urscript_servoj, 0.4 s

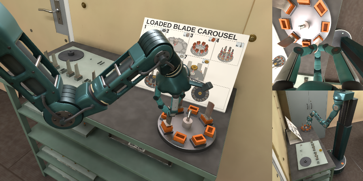R joints 62 19 113 16 -91 162, 313 -371 107, 4 -4 -100, -79 61 -5, 2, tips 0 -11 153, 8 4 151, -7 4 151. Torso joints 723. Base. Camera -165 -396 523, 77 22 -59, 30 -95 4
servoj([1.0859, 0.3258, 1.9742, 0.2842, -1.5916, 2.8238])
rq_move(252)
set_thumb([0.000, -0.011, 0.153])
set_index([0.008, 0.004, 0.151])
set_middle([-0.007, 0.004, 0.151])
set_torso([0.723])
set_base([0.000, 0.000, 0.0000])

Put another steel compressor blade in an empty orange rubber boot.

servoj([1.0848, 0.3118, 1.9642, 0.2854, -1.5688, 2.8180])
rq_move(213)
set_thumb([0.000, 0.017, 0.135])
set_index([-0.019, -0.010, 0.129])
set_middle([0.020, -0.012, 0.128])
set_base([0.000, 0.000, -0.0001])
